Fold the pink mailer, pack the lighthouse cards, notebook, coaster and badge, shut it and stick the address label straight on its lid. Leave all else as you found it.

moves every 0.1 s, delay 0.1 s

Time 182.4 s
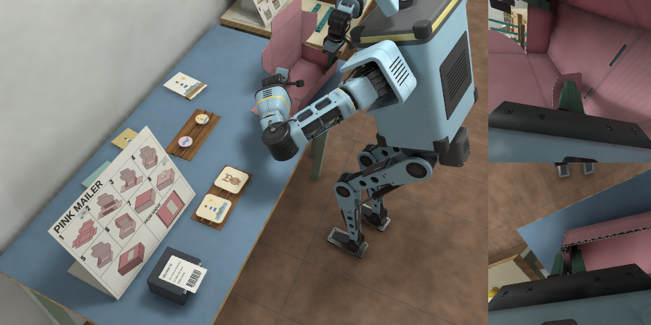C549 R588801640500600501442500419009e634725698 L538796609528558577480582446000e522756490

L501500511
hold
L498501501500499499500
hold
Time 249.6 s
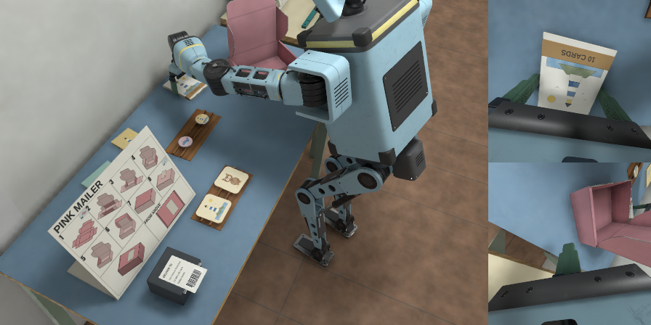C549 R568779666446579471431438462000e674722678 L434807614500600500441500419110e475742550

hold
hold
L500500500500500500494
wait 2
L500484499
L500469499500499500500
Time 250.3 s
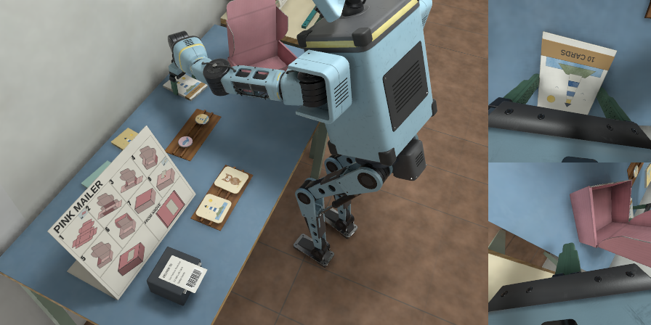C549 R568779666446579471431438462000e674722678 L434806614500600500441500419107e475742550

L505463496500495500500
L513468492500491500500
L522472488500489500500
L529475485500489500500
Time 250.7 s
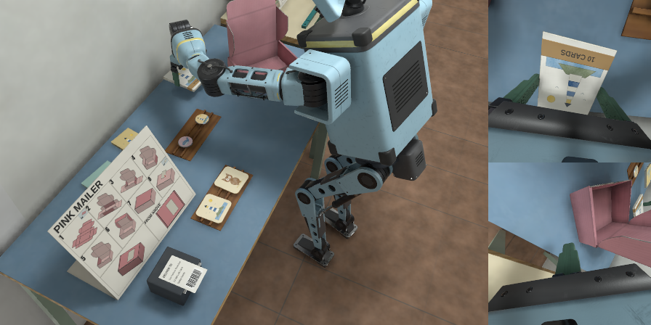C549 R568779666446579470431438462000e674722678 L437791612500600500449500414107e470737543

L533479483500489500500
L533483483500489499500
L534488484500487499500
L534490486500485499500
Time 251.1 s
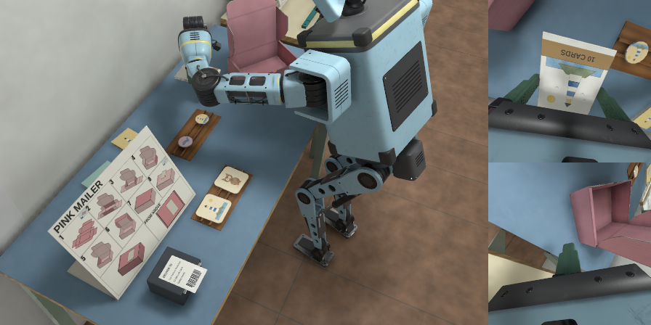C549 R568779666446579470431438462000e674722678 L451783605499600500464500407107e466736530

L536493487500485499500
L538495488500485499500
L540496489500485499500
L540495493500485499500
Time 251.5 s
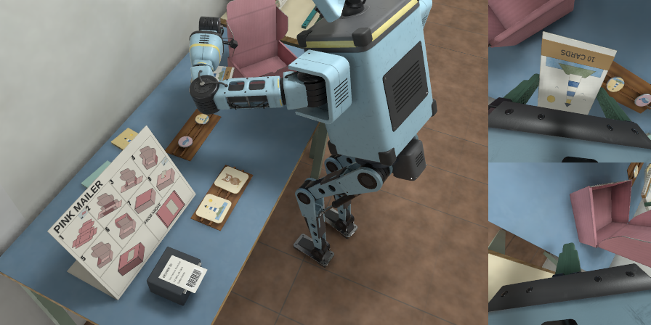C549 R568779666446579470431438462000e674722678 L466780599499600501486500401107e465737523

L538496497500485500500e500499502
L537498500499485500500
L536499504500486499500e501499512
L535500508500486499500
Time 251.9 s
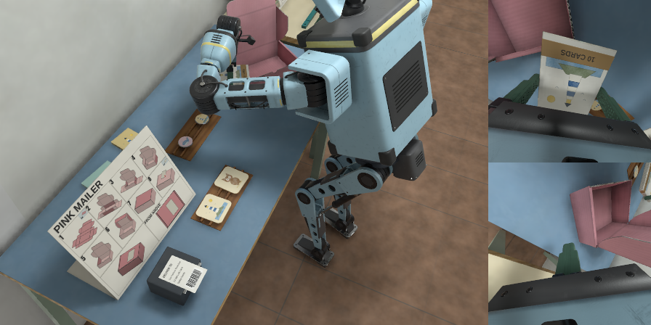C549 R568779666446579471431438462000e674722678 L483779597499600500508500400107e465738523

L535500512500486500500e503499522
L536500516500487500500e504493526
L535500519500487499500
L533500522500487499500
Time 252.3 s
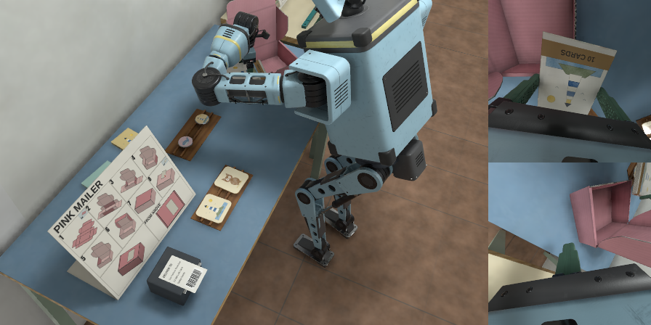C549 R568779666446579471431438462000e674723678 L498779603499600500528500404107e467737532

R500501500 L531502524500489500500
L528501525501491500500
L525501528501493500500
L522502530500494500500
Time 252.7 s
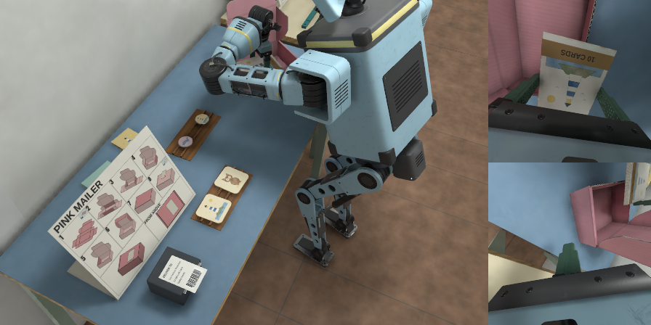C549 R568779666446579471431438462000e674722678 L511779613500600500543500410107e472737546

L518502531500495500500
L513503531501497500500
L504508533501498500500
L497511533
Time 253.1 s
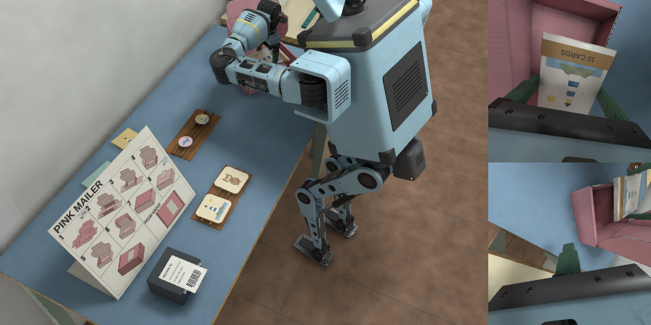C549 R568779666446579471431438462000e674722678 L518781627500600500549500413107e479738559

L496508522500500500500
hold
hold
hold
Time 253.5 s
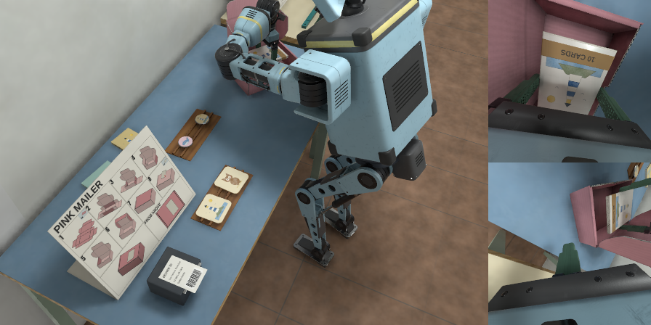C549 R568779666446579471431438462000e674722678 L517784634500600500549500413107e484738565

hold
hold
L499510502
L498520504
L498526503
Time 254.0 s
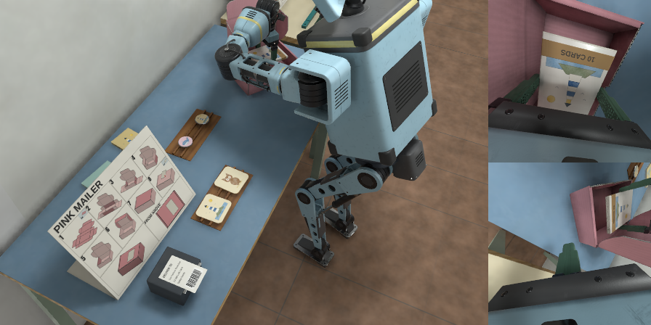C549 R568779666446579471431438462000e674722678 L517785634500600500549500413107e484738565

L499527501
L500528500
L499527500
L500523500
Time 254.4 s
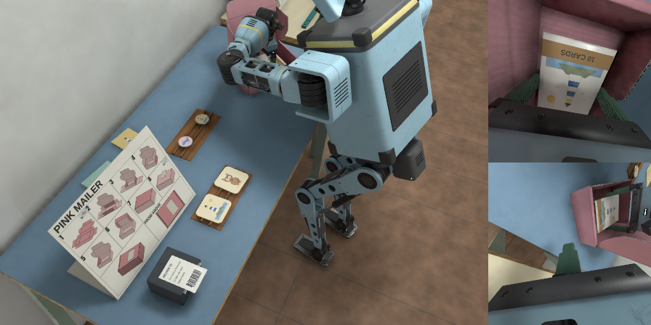C549 R568779666446579471431438462000e674722678 L517797635500600500549500413107e485744565

L500518500
L500513500
L500509500
L501504500
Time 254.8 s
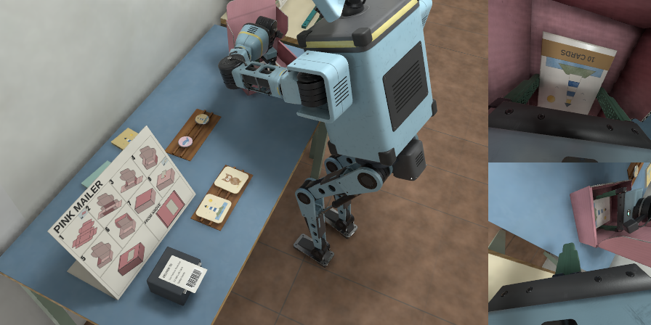C549 R568779666446579471431438462000e674722678 L516805635500600500549500413107e486748564

hold
hold
L500500500
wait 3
L500500500500500500514
hold
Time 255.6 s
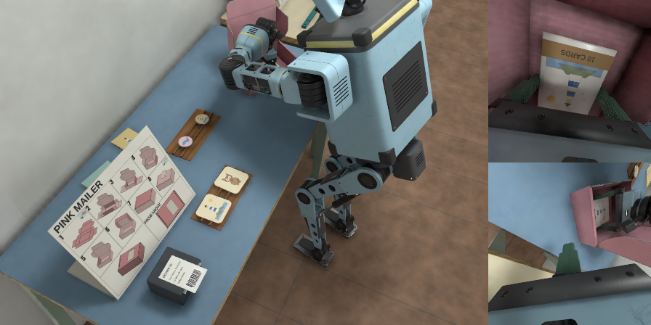C549 R568779666446579471431438462000e674722678 L516806635500600500549500413107e487748564

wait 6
L499500500
hold
hold
hold
L501497499
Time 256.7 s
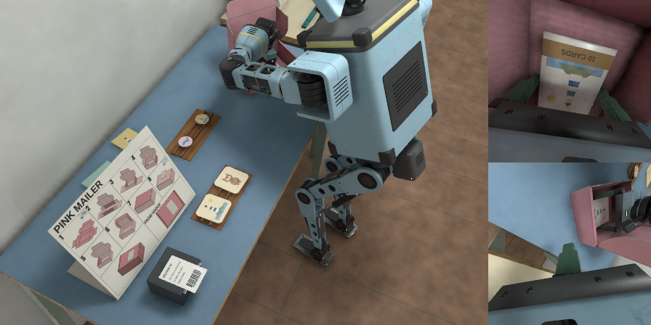C549 R568779666446579471431438462000e674722678 L516806635500600500549500413110e486748564

L501493499
L501487500
L500482501
L500476501
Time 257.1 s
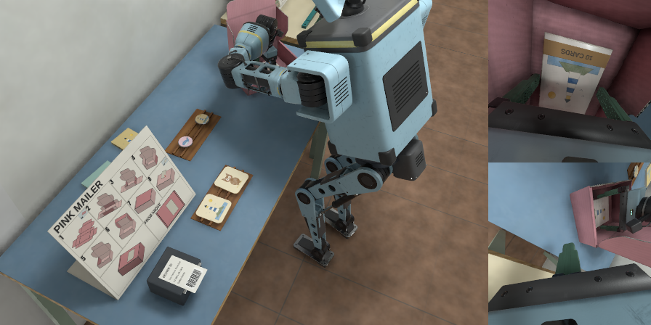C549 R568779666446579471431438462000e674722678 L517802635500600500549500413110e486747564

L501471499
L502465496
L502463490
L504468476
